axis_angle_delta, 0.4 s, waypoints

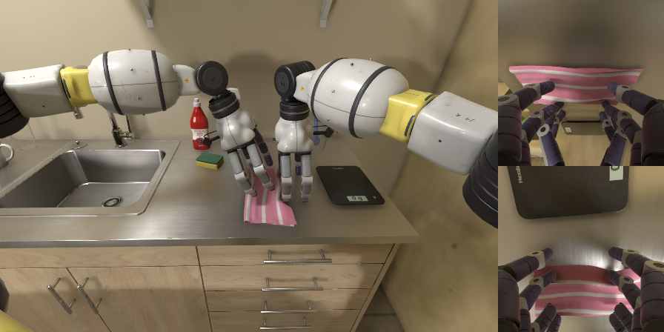R 803 130 937, 3 -7 -100, -95 -32 0, 119, tips 30 -72 234, 29 72 235, -29 73 234, -29 -72 234. L 761 230 970, 13 -41 -90, 94 33 -1, 114, tips 29 70 235, 29 -70 234, -29 -70 234, -29 70 234. Camera 154 33 1408, 79 31 -54, 37 -93 0

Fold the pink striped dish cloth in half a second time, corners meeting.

right position: -0.1 -0.2 0.1; rotation: 0.26 -0.84 -0.48 3.0; gripper: 12.0; thumb: 0.0 -0.1 0.0; index: 0.0 0.0 0.0; middle: 0.0 0.0 0.0; ring: 0.0 -0.1 0.1
left position: 0.0 0.0 0.0; gripper: 11.4; thumb: 0.0 0.0 0.0; index: 0.0 0.0 0.0; middle: 0.0 0.0 0.0; ring: 0.0 0.0 0.0
